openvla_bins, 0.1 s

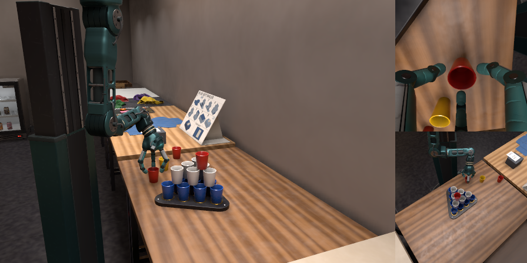R -193 162 1311, -1 96 27, -93 -11 34, 60, tips 0 -39 152, 34 19 152, -33 19 152. Base. Camera 1352, 1 -96 -27

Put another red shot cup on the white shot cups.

128 128 128 129 127 128 104 128 128 128 128 128 128 128 128 128 128 128 128
